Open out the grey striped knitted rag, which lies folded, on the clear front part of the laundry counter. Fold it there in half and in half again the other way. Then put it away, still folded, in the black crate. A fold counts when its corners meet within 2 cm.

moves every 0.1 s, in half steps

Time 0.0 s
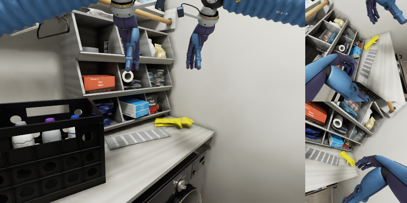C514 R539501403500600500502500600116t515473639i523611642m506611642r489611637e648483329 L483504377500600500497500400116t515527639i523389642m506389642r490388637e384509308

R503496497 L503496497
R504490495e498512519 L504490495e501516524
R504476495e498520540 L504476495e506532559
R504460498e498516550 L504460498e514532581
R503450500e492504548 L503448500e519522581
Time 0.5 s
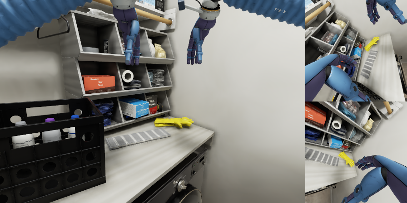C514 R539495403500600500502500600116t515473639i523611642m506611642r489611637e648486335 L483498377501600500498500400116t515527639i523389642m506389642r490388637e385513318

R503448497e490496541 L504446498e524516574
R502452494e491496536 L504452495e525516567
R502462494e493496533 L504464495e523514557
R503482497e495504532 L503482497e512512539
Re495510522 Le504510517
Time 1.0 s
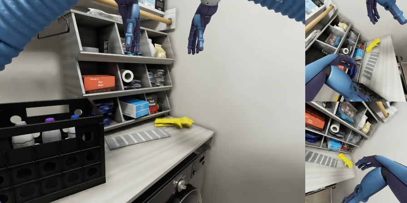C514 R539486403500600500502500600116t515473639i523611642m506611642r489611637e647484343 L483489377500600500498500400116t515527639i523389642m506389642r490388637e391515333

hold
hold
hold
hold
R497508503500502500500t500502501i500497500m500497500r500497500 L505498494500498500500t500498501i500503500m500503500r500503500e497498495
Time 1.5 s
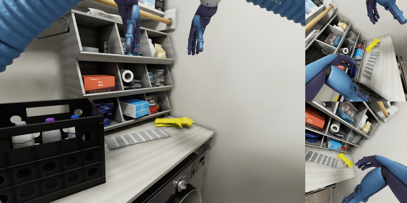C514 R539487403500600500503500600116t515473639i523611642m506611642r489611637e647485344 L483490378500600500498500400116t515527639i523389642m506389642r490389637e391516333

R490524512500506500500t500506502i500494500m500494500r500494500 L507504495500494500500t500495502i500506500m500506500r500506500e493494489
R477550525500510500500t500509502i500491500m500491500r500491500 L510512498502488501500t500492502i500509500m500509500r500509500e492492488
R464570535502516501500t500508502i500495500m500495500r500495500 L513520497502484501500t500490502i500510500m500510500r500510500e495488488
R458588545502520501500i500495500m500495500r500495500 L517526496500482500500t500490502i500511500m500511500r500511500e493484484
R453594547500520500500t500504501i500498500m500499500r500496500 L518528494500480500500t500492502i500511500m500511500r500511500e494478479
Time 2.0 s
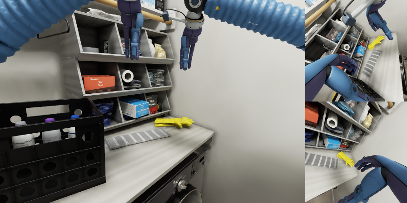C514 R530505412500600500515500599103t515483642i523601642m506601642r490602637e641489349 L486496377500600500510500401095t515514642i523404642m506404642r490404637e390512329

R452596549501520498500t500510502i500495501m500497500r500497500 L518526494500480500500t500490500i500511500m500511500r500511500e495474478
R452598549503520500500t500500499i500499500 L518528494500480500500i500510500m500511500r500510500e495474478
R452596549502522501500t500503501i500496500m500498500 L518528494500478500500i500510500m500511500r500510500e498470477
R454596550502522501500t500495498i500501499 L518528494502478501500t499496500i500510500m500510500r500510500e499470479
R452598549503520500500t500497499 L518528494502478501500t500493499i500510500m500505500r500510500e502472481
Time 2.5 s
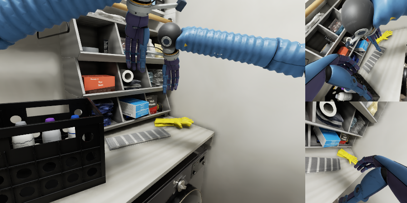C514 R517531426500600500534500594097t515487642i523598642m506599642r490600637e626498359 L489504377500600500530500404070t515506643i523421642m506421642r490420637e389503323

R454598550503520500500i500502500 L518528494500478500500t500491499i500505500m500505500r500505500e504472483
R452598549502520501500 L518528494500480500500t500493501i500503500m500504500r500503500e507470482
R452596549502518501500 L518528494500480500500t500492501e507466482
R452596549500518500500 L518528494501478498500t500495501e511466483
R452596549500518500500 L519528492500478500500t500496500i500501500r500501500e513464485
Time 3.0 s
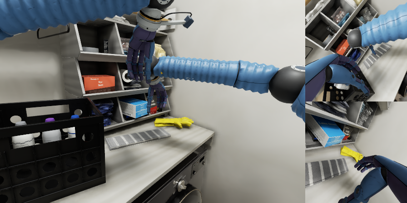C514 R505555439500600500548500588100t515484641i523599642m506599642r490600637e608510367 L493512376500600500546500411054t515495644i523426642m506426642r490425637e392494318

R452598549503516500500 L519530492500478500500t500499500i500502500m500501500e517466486
R454596550503514500500 L519528495502478501500t500493501i500505499m500503499e519464487
R456594547502514501500e415584518 L518530494502478501500t500498500i500499500m501500500e521462487
R459586544502512501500e418594515 L517526496500478500500i500498500m500499500e520462485
R465574536503510500500e424580507 L515522494500482500500e519470490
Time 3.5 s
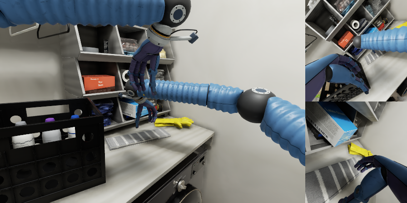C514 R491583453501600500560500580100t515484641i523599642m506599642r490600637e587529371 L497521375500600500564500424050t515491644i523426642m506426642r490425637e398482314

R472556528503508500500 L512518495500486500500e515478491
R482536519502506501500 L509510495500492500500e511484493
R490520510502504501500 L507504495500494500500e506486492
L505500497
R500500497
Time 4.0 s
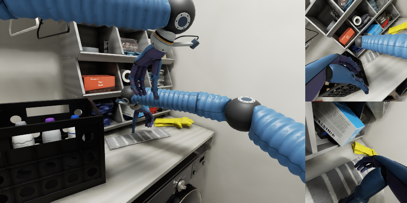C514 R487591457501600501564499577100t515484641i523599642m506599642r490600637e578537371 L498524375500600500569500428050t515491644i523426642m506426642r490425637e401477311

hold
hold
hold
hold
R504494495
R507492495 L505494494
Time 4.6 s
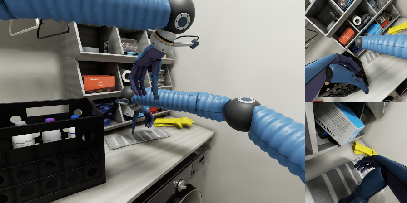C514 R487591457500600501564499577100t515484641i523599642m506599642r490600637e578537371 L498524375500600500569500428050t515491644i523426642m506426642r490425637e401477311

R507490495 L508492494
hold
hold
hold
hold
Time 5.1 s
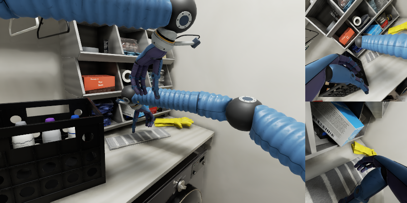C514 R487591457500600501564499577100t515484641i523599642m506599642r490600637e579536371 L499524375500600500569500428050t515491644i523426642m506426642r490425637e402476311

R497516497
R493536496
R493542496 L503496497
R494536498e480544502
R500532497e483548504
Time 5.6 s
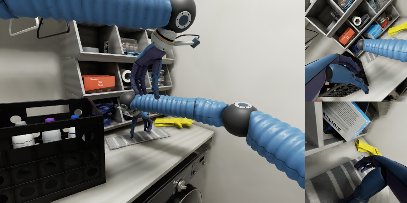C514 R485599457500600501563499577100t515484641i523599642m506599642r490600637e577542372 L499524375500600500569500428050t515491644i523426642m506426642r490425637e401476311

R503528497e487540503
R504512498e489528501
Re488512498
hold
hold
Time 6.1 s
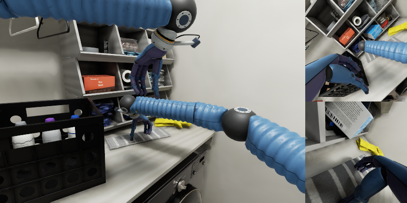C514 R485603457500600501564499577100t515484641i523599642m506599642r490600637e577546372 L499523375500600500569500428050t515491644i523426642m506426642r490425637e401476311

hold
R513500490
R525502482500498500500
R539502475500494500500
R549502468500492500500t498501501
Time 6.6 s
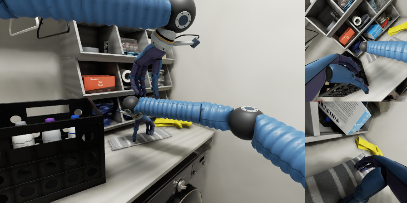C514 R490603454500600501561499579101t516483641i523599642m506599642r490600637e584546374 L498524375500600500569500428050t515491644i523426642m506426642r490425637e402476311

R555502465500490500500
R555502465498490499500
R555502465498490499500e566510505
R553502464498490499500t498502500e568508502
R553504463500490500500t498502500
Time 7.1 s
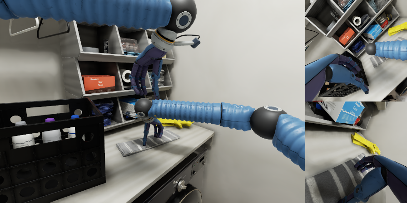C514 R503603445500600501554499584101t516483641i523599642m506599642r490600637e604545375 L499524375500600500569500428050t515491644i523426642m506426642r490425637e401477311

R553502463500488500500
R555502465498488499500t498502500
R555502465498490499500
R555502465498490499500t498502500
R555502465498490499500m499500501
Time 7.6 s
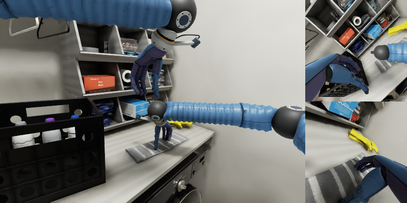C514 R517603437500600501546499589099t515485641i523599642m506599642r490600637e622543374 L499524375500600500569500428050t515491644i523426642m506426642r490425637e401477311

R555502465498490499500t498501500
R552500465500490500500t498500500i500499500m499500501
R541484472500492500500
R529466480498494499500
R515456489t499499500
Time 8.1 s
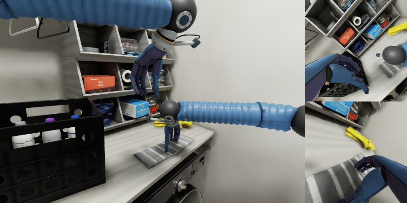C514 R527599431500600501540499592099t513485641i523598642m505599643r490600637e636541371 L499524375500600500569500428050t515491644i523426642m506426642r490425637e401477311

R505458494t501499500i500501500m501500499
R503474497500500500500t502499500
hold
hold
hold
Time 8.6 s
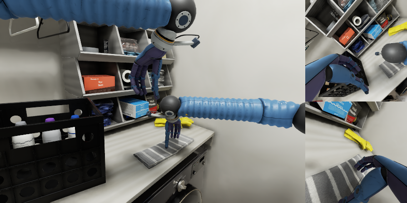C514 R527595430500600501539499592100t515484641i523599642m506599642r490600637e636538370 L499524375500600500569500428050t515491644i523426642m506426642r490425637e401477311

hold
R513490506500490500500t500502500i500498500m500498500r500498500 L506508505e508490496
R526486516500476500500t500504502i500495500m500495500r500495500 L506520515500496500500e516480493
R544482531500460500500t500506502i500492500m500491500r500492500 L508534528502494501500e521488509
R556478538499448502500t500510500i500490500m500490500r500490500 L512546539502492501500e520504532
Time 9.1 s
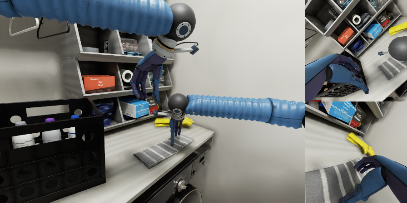C514 R533593435501600501519499598089t515489643i523592642m506592642r490593637e643538368 L500529379500600500571500430050t515491644i523426642m506426642r490425637e404474311

R564476545499442502500t500510499i500489500m500489500r500489500 L512556546500490500500e520514542
R563478546499442502500t500509500i500489500m500489500r500489500 L510560547500490500500e520518545
R560480544500442500500i500489500m500489500r500489500 L507568545500490500500e520522548
R555480540500446500500i500495500m500495500r500495500 L506576543501492498500e521526551
R546486532499456502500t500505498i500495500m500495500r500495500 L505580538501492498500e518528551
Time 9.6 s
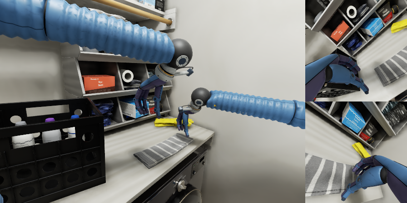C514 R547588446501600500473500596064t515499643i523578642m506578642r490578637e661541362 L501546391500600499576500436050t515491644i523426642m506426642r490425637e409478321

R537494525499466502500t500504500i500496500m500496500r500496500 L506578531500494497500e517530548
R526500519497474500500t500507501m500497500 L505578525498494499500e514532545
R520502514497482500500t500505501 L503580521500496497500e511536543
R514504509498488499500t500505500 L503580515500496497500e504546545
R509506505498490499500t500501500i500499500m500499500 L503580513500496497500e502554548
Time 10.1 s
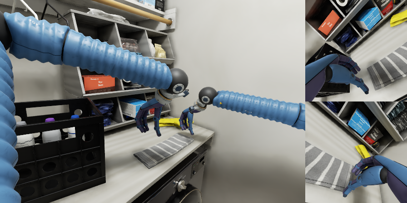C514 R553589451501600498452503588053t515506644i523574642m506574642r490575637e665545360 L503568398502600498579497439050t515491644i523426642m506426642r490425637e412486332

R507508504497492497500t500506501i500496499m500498499 L503580513497498497500e504552545
R507508504497492497500t500501500i500500499m499500500 L501580514497498497500e508544540
R506508502498494499500i500501500m500501500 L503572513500498497500e511538534
R506504502497494500500 L504562508500498497500e509534530
R507504501 L503544505
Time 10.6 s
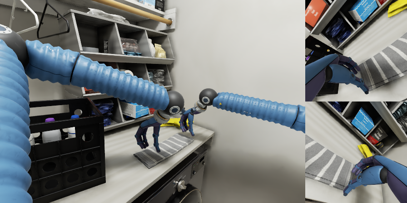C514 R555592453503600495446506584050t515509644i523574642m506574642r490575637e665547361 L503590402504600496581494441050t515491644i523426642m506426642r490425637e413497341

R506500499498498499500 L502526504500498500500
L500510500
hold
hold
hold
hold
